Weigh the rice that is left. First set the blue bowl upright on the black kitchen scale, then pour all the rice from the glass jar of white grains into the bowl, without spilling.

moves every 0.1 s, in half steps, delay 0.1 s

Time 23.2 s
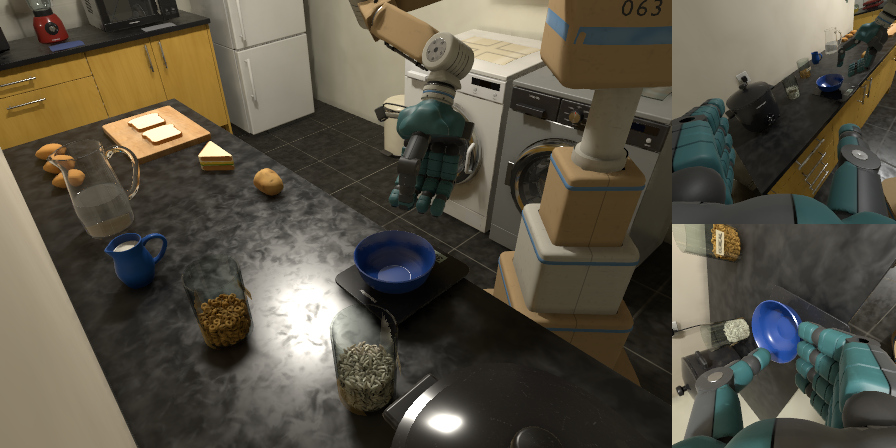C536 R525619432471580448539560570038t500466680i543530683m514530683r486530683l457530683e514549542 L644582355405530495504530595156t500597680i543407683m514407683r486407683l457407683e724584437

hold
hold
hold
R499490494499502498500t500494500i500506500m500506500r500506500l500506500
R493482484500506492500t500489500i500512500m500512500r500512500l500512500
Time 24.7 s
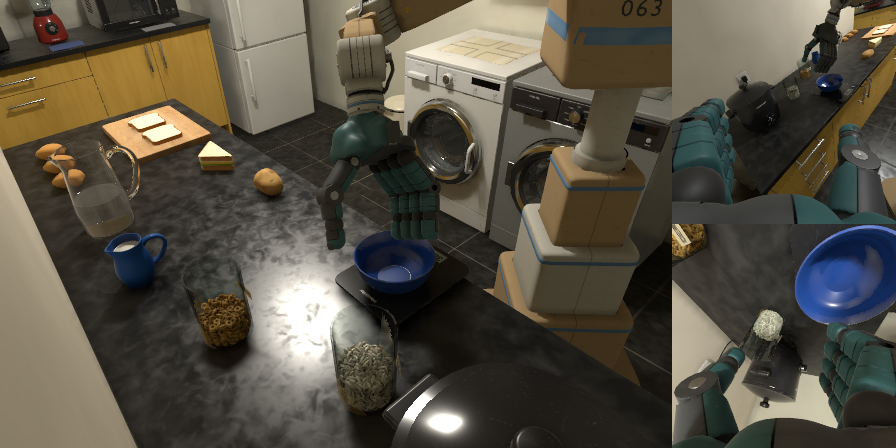C536 R504611391508579439591519537118t500427681i543571684m514571684r486571684l457571684e516562513 L644582355405530495504530595156t500597680i543407683m514407683r486407683l457407683e725584437

R460514433479522466500
R470514446483520475500
R479512466488514483500
R490508481492508490500
R495504495495506497500
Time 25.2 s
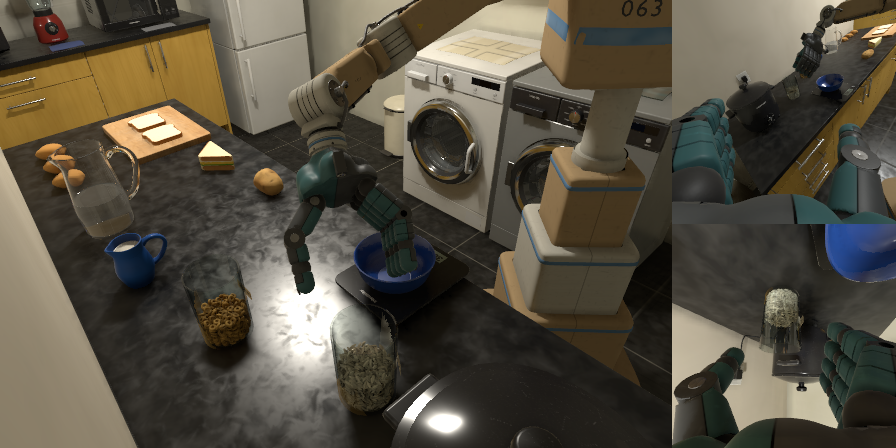C536 R496614377516567428598500522119t500426681i543571684m514571684r486571684l457571684e521569501 L644582355405530495504530595156t500597680i543407683m514407683r486407683l457407683e725584437

hold
hold
hold
hold
R503496503
R502500500
